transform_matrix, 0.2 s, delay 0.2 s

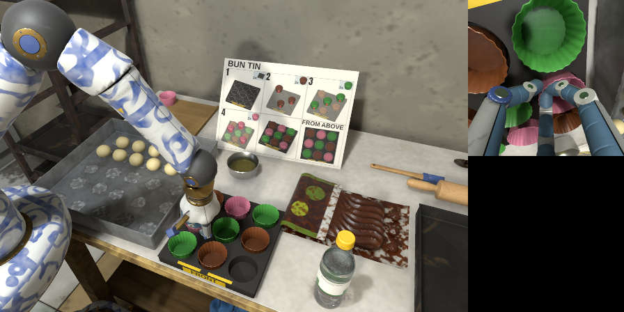R 345 -330 43, 15 17 -97, 63 74 23, 1, tips 0 -13 147, 6 3 146, -5 3 147. Base. Camera -77 -647 706, 68 35 -64, 44 -90 -3
matrix: -0.761 0.630 0.153 0.345 0.649 0.742 0.169 -0.330 -0.007 0.228 -0.974 0.043; gripper: 0.001; thumb: 0.000 -0.013 0.147; index: 0.006 0.003 0.146; middle: -0.005 0.003 0.147
base: 0.000 0.000 0.000

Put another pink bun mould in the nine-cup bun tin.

matrix: -0.761 0.631 0.154 0.345 0.649 0.742 0.168 -0.330 -0.008 0.228 -0.974 0.042; gripper: 0.011; thumb: 0.000 -0.016 0.147; index: 0.013 0.008 0.147; middle: -0.014 0.007 0.146
